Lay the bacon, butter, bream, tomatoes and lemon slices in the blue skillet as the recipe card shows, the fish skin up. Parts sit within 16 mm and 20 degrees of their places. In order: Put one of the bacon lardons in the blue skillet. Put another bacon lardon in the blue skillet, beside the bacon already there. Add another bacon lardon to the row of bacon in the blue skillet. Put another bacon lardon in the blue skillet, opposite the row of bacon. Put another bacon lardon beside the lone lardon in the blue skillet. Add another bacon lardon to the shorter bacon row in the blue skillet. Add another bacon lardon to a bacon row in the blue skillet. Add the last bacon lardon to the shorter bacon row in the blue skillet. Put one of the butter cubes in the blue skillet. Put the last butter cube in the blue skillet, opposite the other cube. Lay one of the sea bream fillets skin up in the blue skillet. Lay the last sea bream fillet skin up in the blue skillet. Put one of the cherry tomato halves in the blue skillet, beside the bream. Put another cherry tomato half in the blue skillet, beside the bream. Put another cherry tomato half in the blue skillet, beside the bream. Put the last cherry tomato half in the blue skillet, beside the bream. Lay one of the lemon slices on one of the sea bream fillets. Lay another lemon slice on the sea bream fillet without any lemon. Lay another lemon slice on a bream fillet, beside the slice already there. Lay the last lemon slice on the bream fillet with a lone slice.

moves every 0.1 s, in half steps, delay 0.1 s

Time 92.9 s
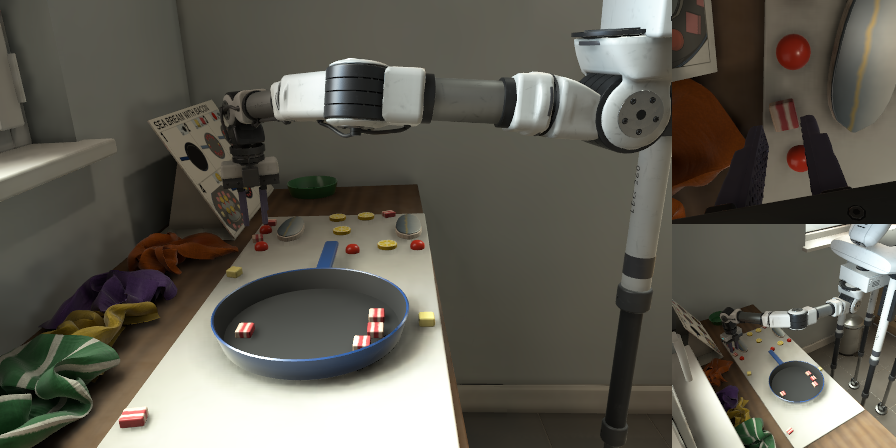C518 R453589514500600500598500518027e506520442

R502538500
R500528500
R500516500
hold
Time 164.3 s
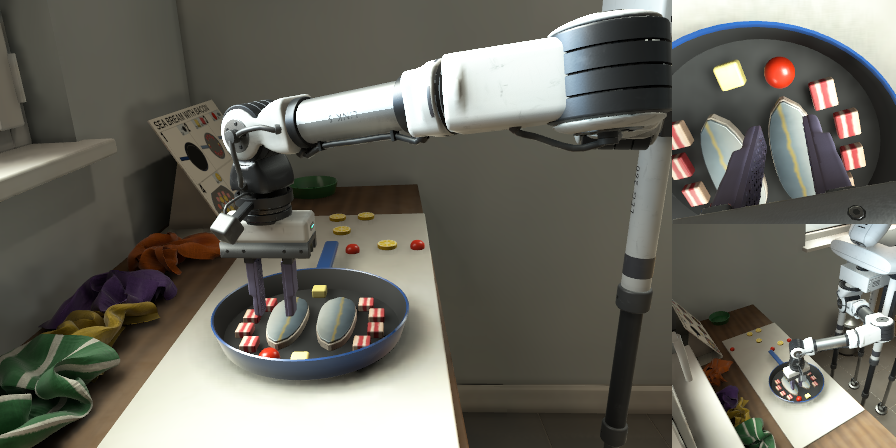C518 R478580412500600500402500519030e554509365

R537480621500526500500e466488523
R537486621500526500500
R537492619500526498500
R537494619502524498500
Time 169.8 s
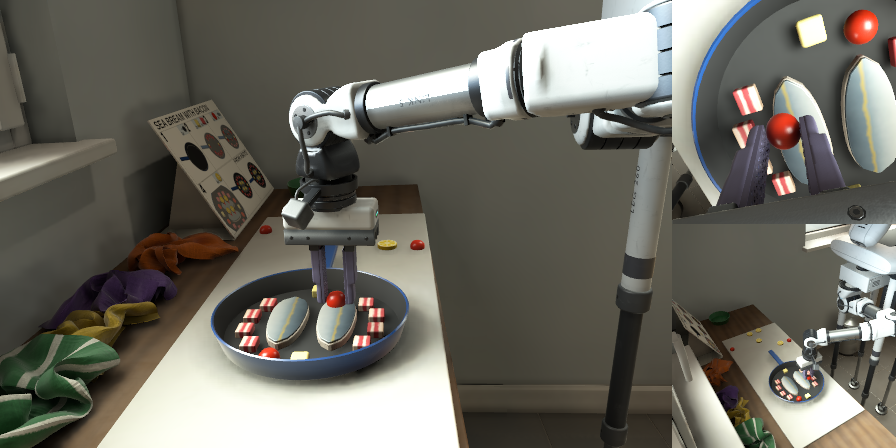C518 R495581403500600500401500515025e572508358

R496522452498488500500
R498518474498492500500
R499510490
hold
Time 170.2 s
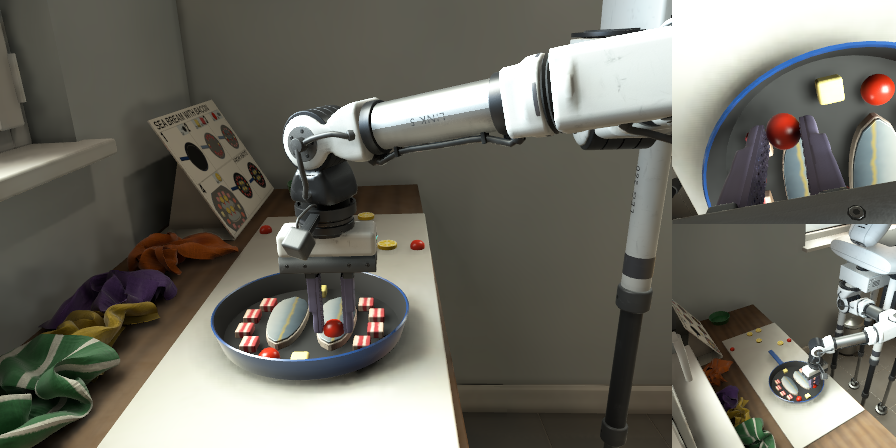C518 R495584397500600500400500508025e574510357

hold
hold
R500520502
R498542504
R498550502
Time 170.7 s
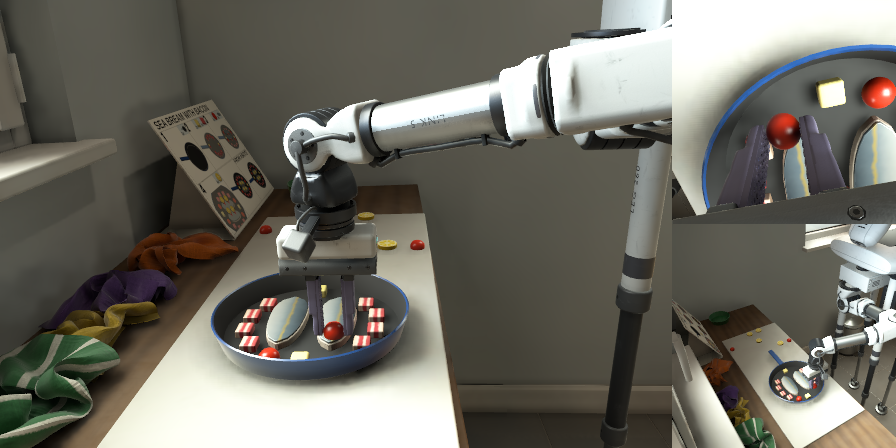C518 R495587397500600500400500509025e573511356

R500542500
R502524500
hold
hold
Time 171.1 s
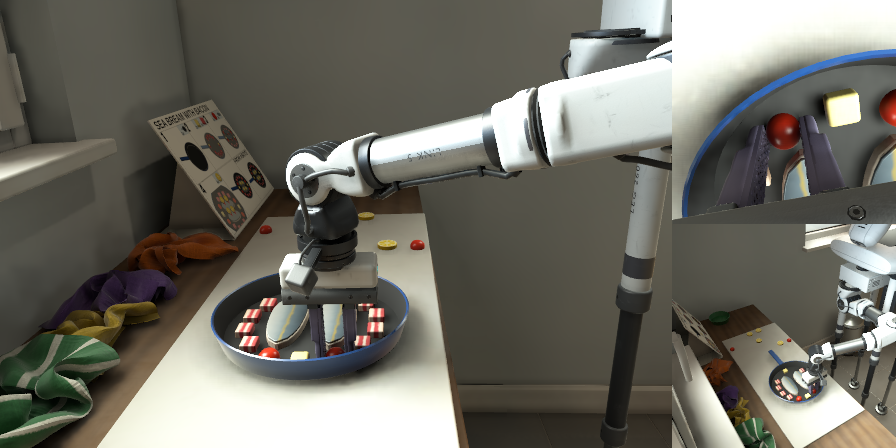C518 R495594397500600500400500509025e573514356

hold
R500502500500500500505
hold
hold
hold
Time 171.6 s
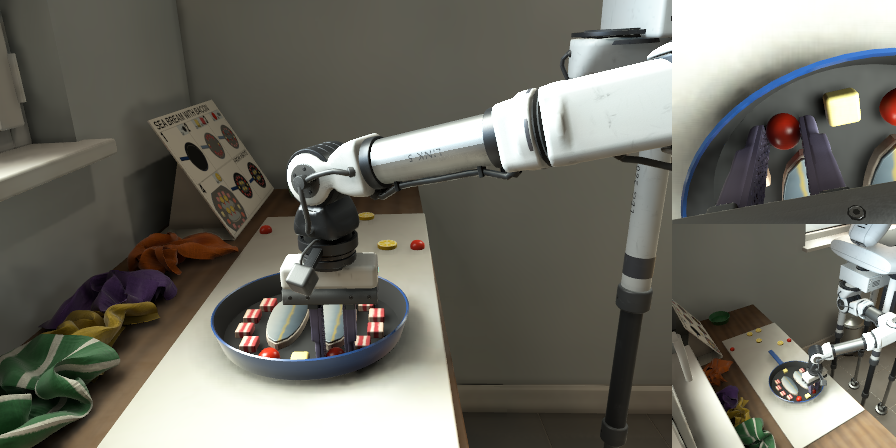C518 R495594397500600500400500509030e573514356

hold
hold
R500488500
R498468500
R497446510
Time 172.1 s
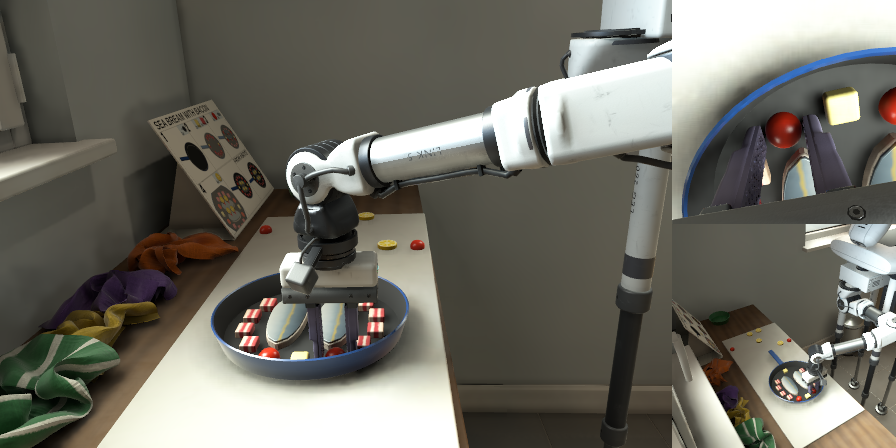C518 R495592397500600500400500509030e573513356

R492432529500502500500
R483432558500504500500
R472444591500504500500
R466460611500504500500e421482535
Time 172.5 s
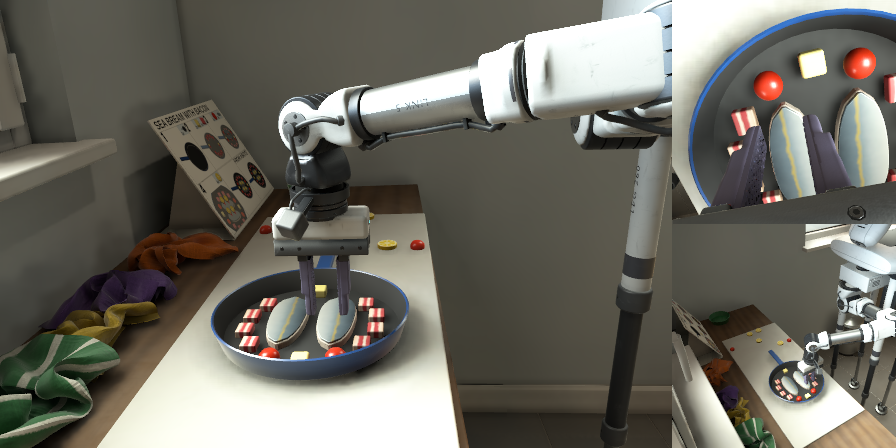C518 R491578408500600500401500511030e567506360

R464472620500504500500e411490542
R464480622500506500500
R465486624
R461490624502504500500
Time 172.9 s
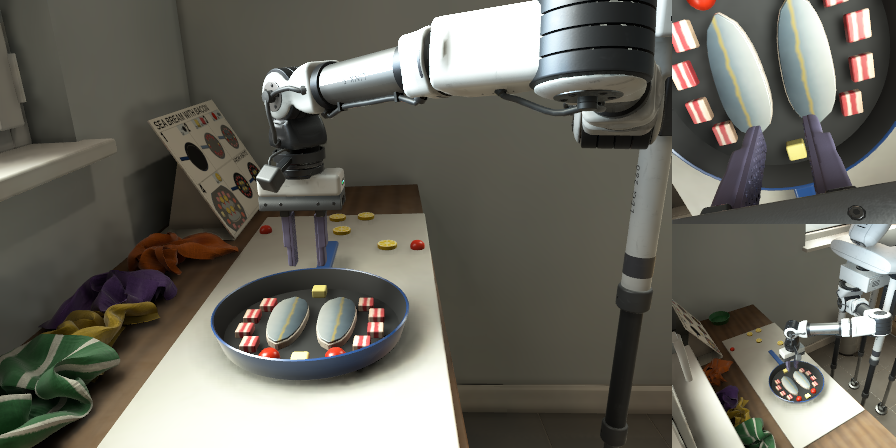C518 R484574433500600499401500514030e548503370

R461492624502504500500
R461496624500506500500
R463498626
R463500626500504502500
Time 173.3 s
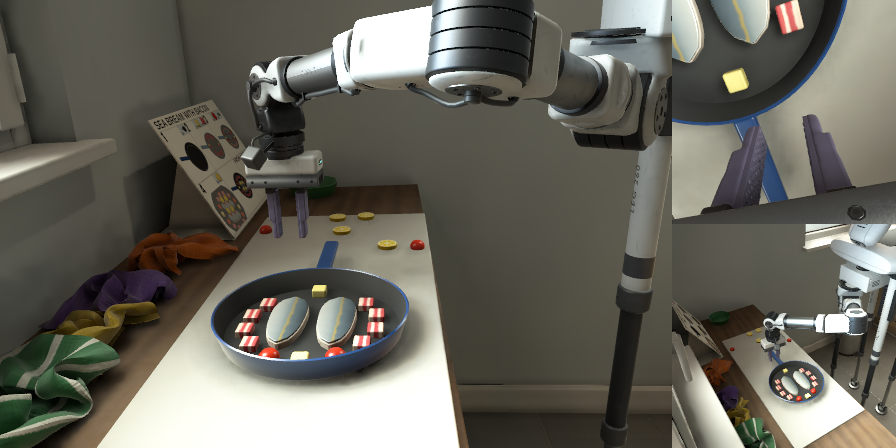C518 R476573459501600499401501517030e529503387

R463502626502504502500
R463504624502506502500e436520600
R465506624500506500500e443522605
R464510622500504500500
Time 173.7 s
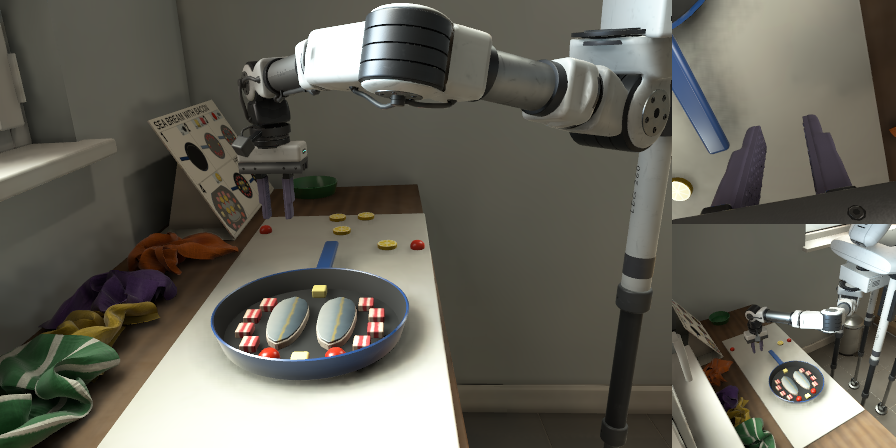C518 R468573485501600500402501521030e516506409

R462510622500504502500
R462514620500504502500
R462518620500506502500
R464524612
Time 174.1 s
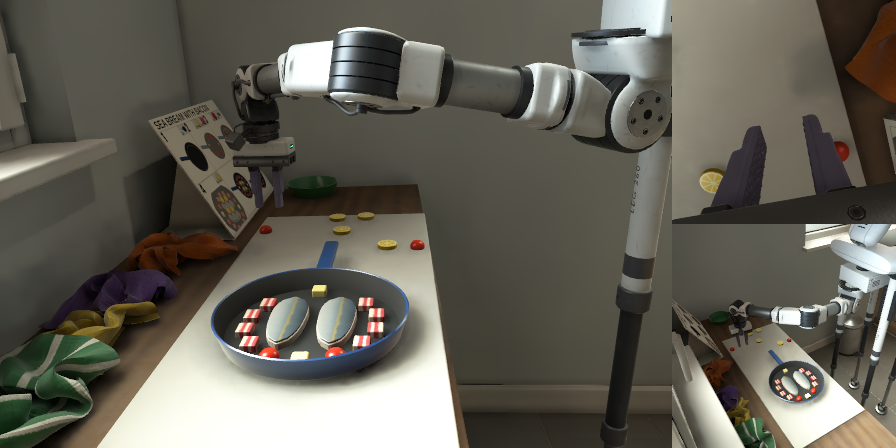C518 R461576510501600499403501524030e508511434

R470526597502504502500
R476528572
R484530546
R490524525500502502500
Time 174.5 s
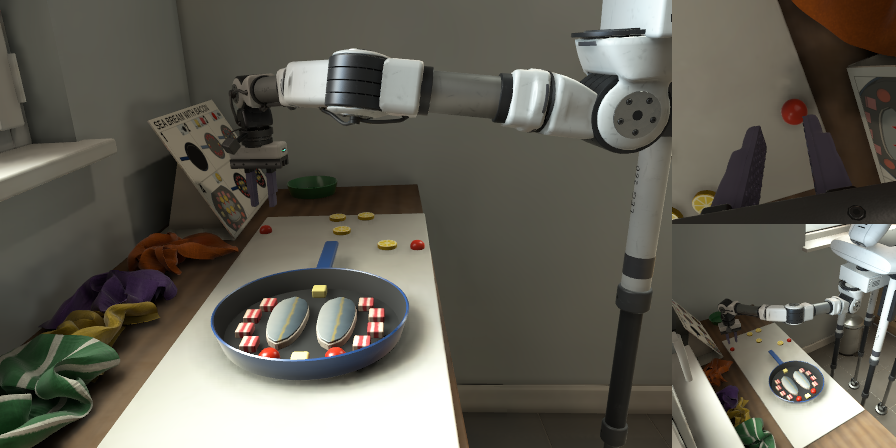C518 R456582526500600500403500525030e507517452

hold
hold
hold
hold
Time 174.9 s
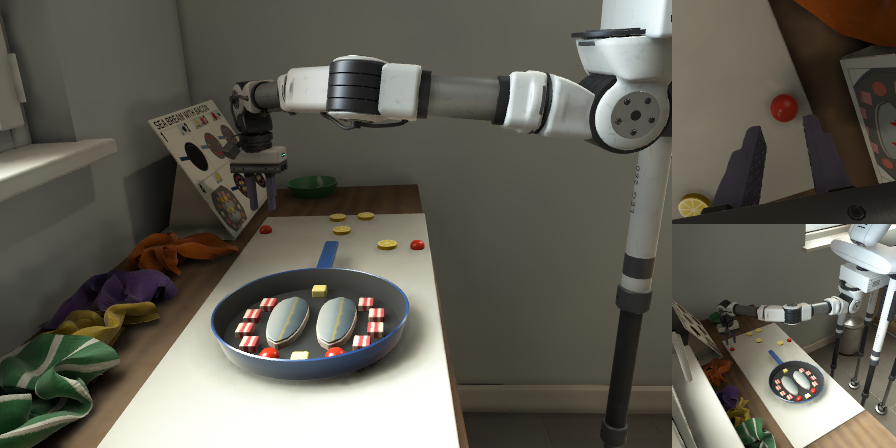C518 R456583528500600500404500526030e507518454

hold
R500514500500500500513
R500530502
R502546502
R502548502
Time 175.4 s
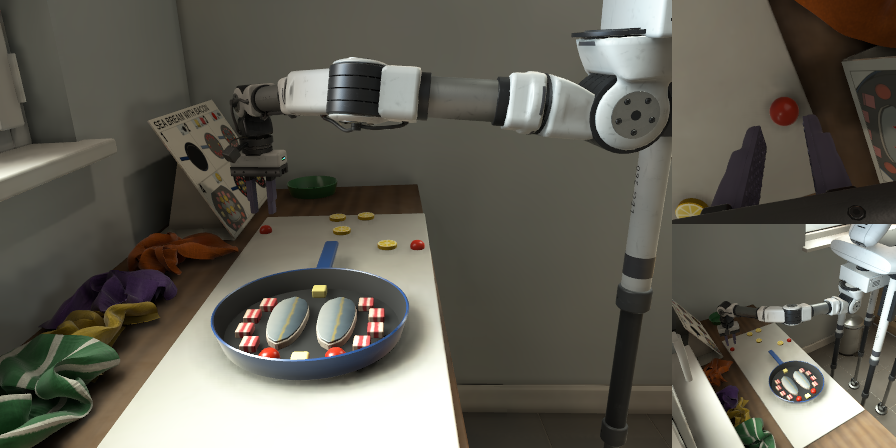C518 R456587528500600500404500526030e507520454

R502540500
R500528500
R500516500
hold
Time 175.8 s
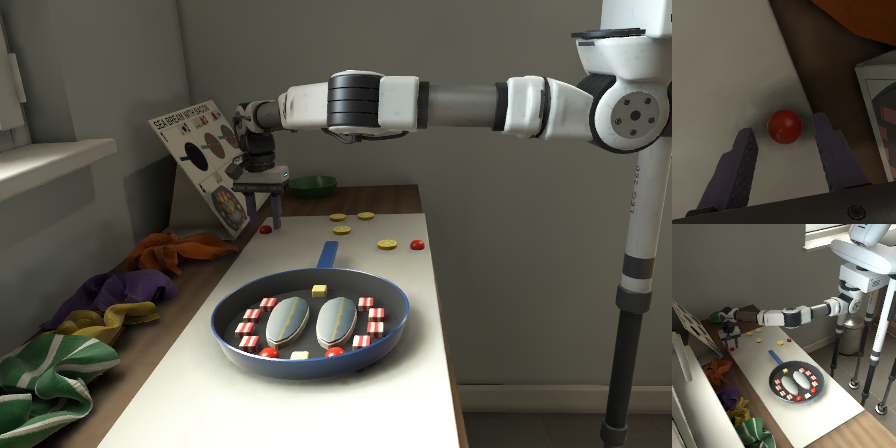C518 R456595528500600500404500526043e507524454

hold
hold
hold
R500500500500500500479
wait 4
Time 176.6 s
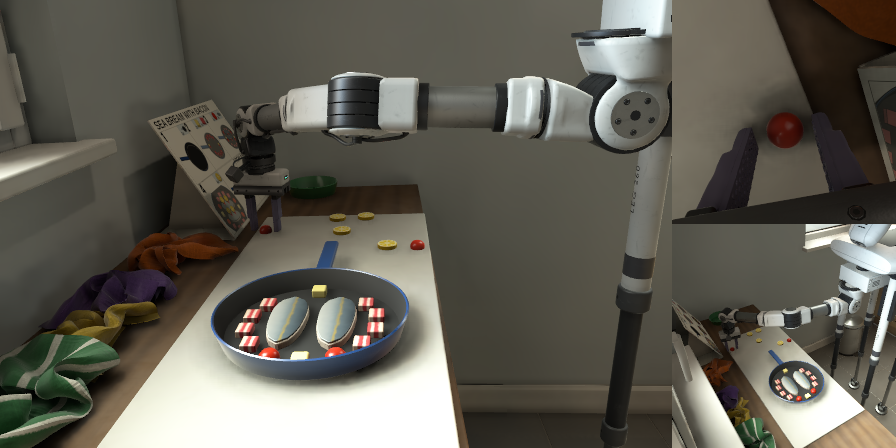C518 R456595528500600500404500526036e507524454

hold
R500496500
R500480496
R501460488
